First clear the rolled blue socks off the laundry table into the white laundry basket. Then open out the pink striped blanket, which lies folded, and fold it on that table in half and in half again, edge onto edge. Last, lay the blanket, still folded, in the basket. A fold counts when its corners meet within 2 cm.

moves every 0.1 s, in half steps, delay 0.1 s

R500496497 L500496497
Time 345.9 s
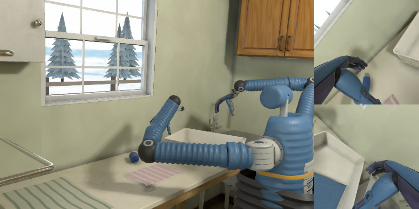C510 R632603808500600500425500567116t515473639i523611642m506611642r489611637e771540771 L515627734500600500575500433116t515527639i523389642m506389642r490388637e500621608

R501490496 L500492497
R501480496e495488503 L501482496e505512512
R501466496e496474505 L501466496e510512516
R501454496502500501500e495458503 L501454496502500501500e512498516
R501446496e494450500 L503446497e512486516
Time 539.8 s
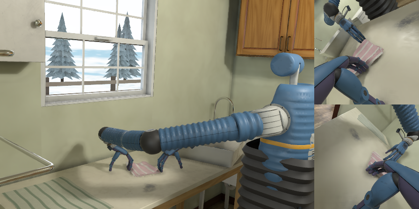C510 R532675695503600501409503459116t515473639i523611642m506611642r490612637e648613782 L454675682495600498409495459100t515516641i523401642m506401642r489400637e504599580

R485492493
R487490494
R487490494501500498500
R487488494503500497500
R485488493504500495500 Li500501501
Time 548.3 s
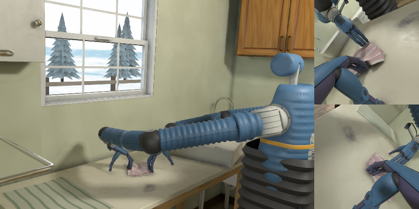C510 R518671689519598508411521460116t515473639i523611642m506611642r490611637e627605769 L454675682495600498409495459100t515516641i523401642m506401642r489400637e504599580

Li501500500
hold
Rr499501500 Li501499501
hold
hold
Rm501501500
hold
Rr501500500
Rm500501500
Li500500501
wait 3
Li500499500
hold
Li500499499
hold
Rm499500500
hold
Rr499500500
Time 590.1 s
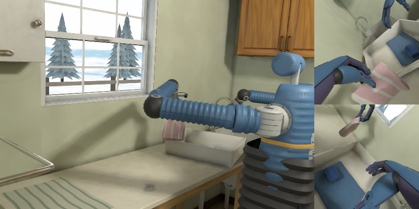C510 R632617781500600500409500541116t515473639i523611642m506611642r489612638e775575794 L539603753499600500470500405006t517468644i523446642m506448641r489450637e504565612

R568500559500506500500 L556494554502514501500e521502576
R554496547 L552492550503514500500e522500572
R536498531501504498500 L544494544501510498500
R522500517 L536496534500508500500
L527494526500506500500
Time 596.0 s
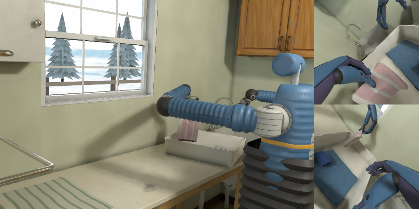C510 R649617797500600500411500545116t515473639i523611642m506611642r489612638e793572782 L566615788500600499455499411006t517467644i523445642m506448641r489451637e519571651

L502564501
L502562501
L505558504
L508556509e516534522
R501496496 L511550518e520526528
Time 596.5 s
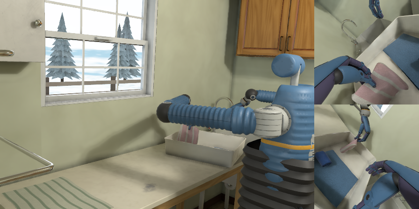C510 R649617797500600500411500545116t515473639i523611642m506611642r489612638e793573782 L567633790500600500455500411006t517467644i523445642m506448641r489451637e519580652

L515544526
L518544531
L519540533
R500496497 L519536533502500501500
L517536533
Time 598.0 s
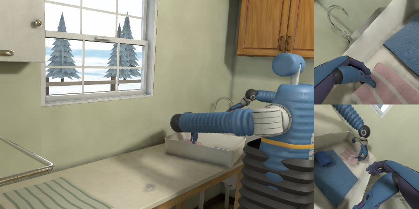C510 R649617797500600500411500545116t515473639i523611642m506611642r489612638e793572782 L579667814500600500455499411006t517467644i523445642m506448641r489451637e540598675

L508522515
L509522513
L506512508
hold
hold
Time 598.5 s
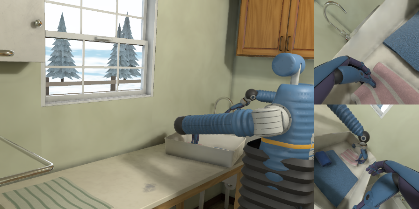C510 R649617797500600500411500545116t515473639i523611642m506611642r489612638e793572782 L581674818499600500455499411006t517468644i523446642m506448642r489451637e546602679

hold
hold
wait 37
L498476493
L496456489
L495444485
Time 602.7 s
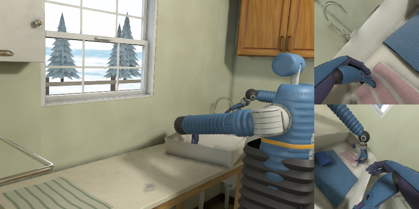C510 R649617797500600500411500545116t515473639i523611642m506611642r489612638e793572782 L581672818499600500455499411006t517468644i523446642m506448642r489451637e545601679

L494442482e487472497
L493438481e487470497
L491434479e485468493
L490428478e484466488
L490422475e484466491
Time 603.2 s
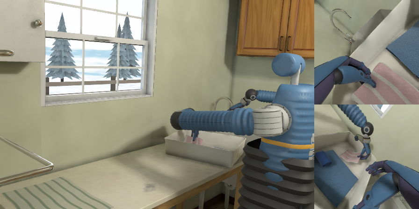C510 R649617797500600500411500545116t515473639i523611642m506611642r489612638e793572782 L579658814499600500455500411006t517467644i523446642m506448642r489451637e539593675

L488422474e484464488
L488420474e484460488
L490420472
L488420471
L488420471
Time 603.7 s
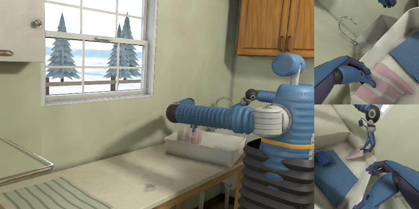C510 R649618797500600500411500545116t515473639i523611642m506611642r489612638e793572782 L576638808499600500455500411006t517467644i523446642m506448642r489451637e532582669

L485422471e488464487
L486424470e488462484
L486422467e488464484
L485426463e486466483
Re500506500 L482430460
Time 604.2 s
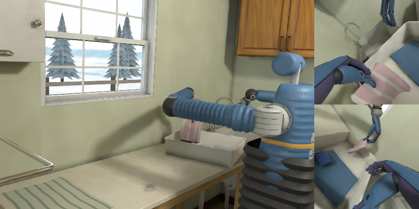C510 R649617797500600500411500545116t515473639i523611642m506611642r489612638e793571782 L572618801499600500455500411006t517467644i523446642m506448642r489451637e526572663

L475440452
L471438445
L461464432
L455476424
L453484420
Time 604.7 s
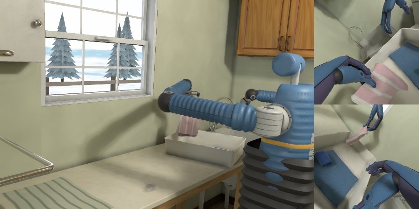C510 R649617797500600500411500545116t515473639i523611642m506611642r489612638e793572782 L565604788499600500455500411006t517467644i523446642m506448642r489451637e519565651

R497496495 L453492417e467506434
R483496486500498500500 L453496417e468504427
R467498474500494500500 L450496417e471504427
R444500457500492500500 L450498417e473508427
R427498447500490500500 L452496418
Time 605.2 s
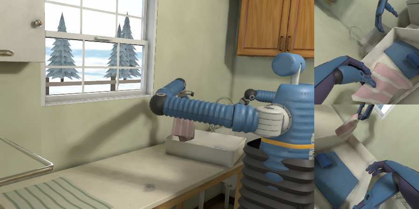C510 R646618794500600500410500544116t515473639i523611642m506611642r489612638e790572785 L553602767499600501455500410006t517467644i523446642m506448642r489451637e509566630

R416496438500488500500e409512553 L452494418
R413500435500486500500e407510552 L450498417
R412498434502486501500 L451496416
R414500434500486500500 L453498417
R414500434500486500500 L453496417
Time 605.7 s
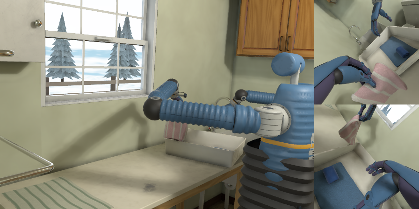C510 R624618779500600500406500533116t515473639i523611642m506611642r489612638e767576798 L539602746499600501455500411006t517467644i523446642m506448642r489451637e503568607

R413498435500488500500 L452500418e492506421
R413498435502488501500e386512531 L452506418
R413498435502486501500e386510525 L452508421
R413496435499486502500e384508518 L455510424498502499500
R413502435499486502500e383514513 L458518426498504499500
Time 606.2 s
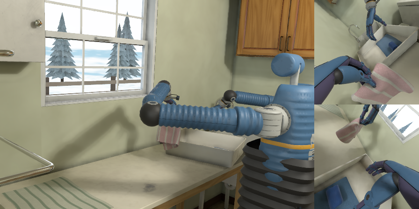C510 R601618763500600500402500522116t515473639i523611642m506611642r489612638e737580806 L527604725499600501455500411006t517467644i523446642m506448642r489451637e501570585

R412500437502488501500e382510509 L458522429500504500500
R413498435502488501500 L457522431500504500500
R415502437500486500500 L458528432500504500500
R416508438500484500500 L460530433500504500500
R416518441499486502500 L458530435498504499500
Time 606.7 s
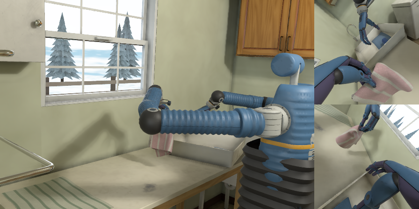C510 R578619746500600500400500510116t515473639i523611642m506611642r489612638e706582808 L515611707499600501452500412006t517467644i523446642m506448642r489451637e503575567

R417526444500490503500e395518481 L460530436497504500500
R418536451500492503500 L460530436499504502500t499477497
R420544455502494501500 L463530436500504500500e513508448
R425552459499494502500 L466526441500504500500
R426556460499494502500 L471522448
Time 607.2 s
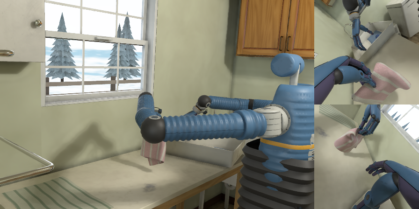C510 R555628732501600500400501500116t515473639i523611642m506611642r489612638e679588803 L504620689500600500449500414006t517467644i523446642m506448642r489451637e506579551

R431560464500494503500 L476518461
R434554466500494503500e431532467 L484512473499502502500
R449540474 L493504486
R466526481502498501500 L501498496
R487512491
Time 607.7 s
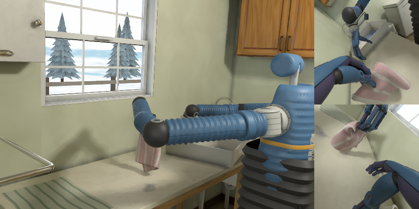C510 R536643722501600500400501495116t515473639i523611642m506611642r489612638e662596795 L497625680499600500448500415006t518467644i523446642m506448642r489451637e509580543

hold
R503496503
hold
hold
hold
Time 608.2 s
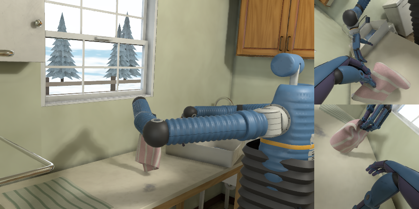C510 R534645721500600500400500495116t515473639i523611642m506611642r489612638e659597794 L497625680499600500448499415006t518467644i523446642m506448642r489451637e509580543

L503496500
L506496502
L507496504
hold
hold
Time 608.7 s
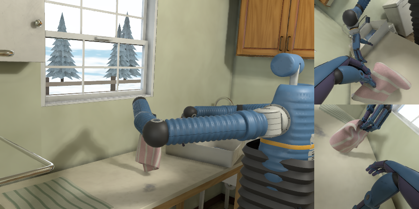C510 R534645721500600500400500495116t515473639i523611642m506611642r489612638e659597794 L498625680499600500448499415006t518467644i523446642m506448642r489451637e509580544

hold
hold
hold
hold
hold
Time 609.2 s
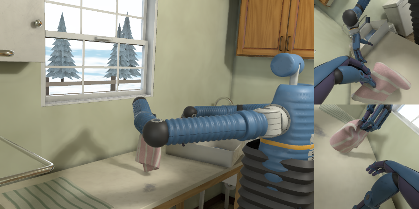C510 R534645721500600500400500495116t515473639i523611642m506611642r489612638e659597794 L498625680499600500448499415006t518467644i523446642m506448642r489451637e509580544

hold
hold
hold
hold
hold
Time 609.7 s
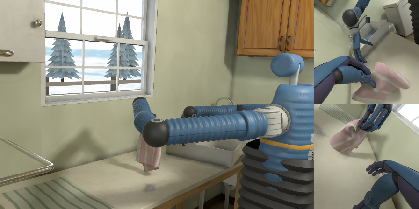C510 R534645721500600500400500495116t515473639i523611642m506611642r489612638e659597794 L498625680499600500448499415006t518467644i523446642m506448642r489451637e509580544

hold
hold
hold
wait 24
Rt500509503i500498500m500498500r500498500 L498498490507500495500
Rt500513503i500494500m500495500r500495500 L490502478513500491500
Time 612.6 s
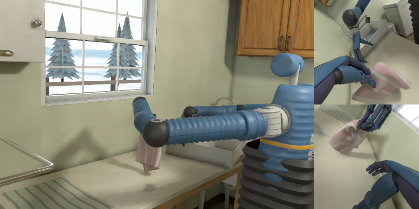C510 R534645721500600500400500495116t515473639i523611642m506611642r489612638e659597794 L498625680499600500448499415006t518467644i523446642m506448642r489451637e509580544

Rt500513504i500491500m500491500r500491500 L480508465520500489500
Rt500511502i500490500m500490500r500490500 L479512458523500486500
Rt500510500i500489500m500489500r500489500 L477518453523500486500
Rt500507499i500489500m500489500r500489500 L474526454522500487500i498514495
Ri500489500m500489500r500489500 L473534455516500490500e520510462
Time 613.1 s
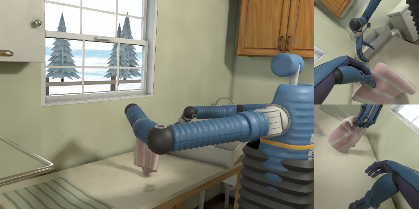C510 R534645721500600500400500495096t515489643i523600642m506600642r489601637e659597794 L494627674509598515448517416006t517467644i523445642m506448642r489451637e514584531

R501498498t499504500i500489500m500489500r500489500 L476542455511500494500
R491500487500506500500t499505501i500489500m500489500r500489500 L474542456508500494500t499477497m500506497
R478502470500514500500t500503498i500489500m500489500r500489500 L476546455507500495500
R467502461500516500500t501506498i500495500m500495500r500495500 L476546458505500497500
R466502460500516500500t500506500i500496500m500496500r500496500 L477548459
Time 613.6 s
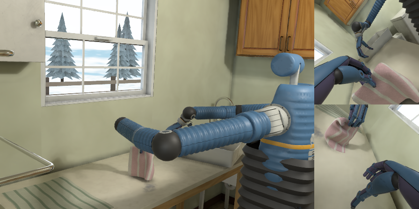C510 R532645718500600500400500500069t515497643i523581642m506581642r489582637e655598792 L486639661517595528451532419005t518467644i523445643m506448642r489451637e519586522

R467504458499518502500t500505501e445508466 L479548460
R469504460500518503500t500505501 L480548462500500500500
R467502461502518501500t500506501i500496499m500498499 L480548465
R467504461500518500500t500501500i501500500m500499500 L480548465
R469504460500518500500t500501500i500501500 L482544466496502505500
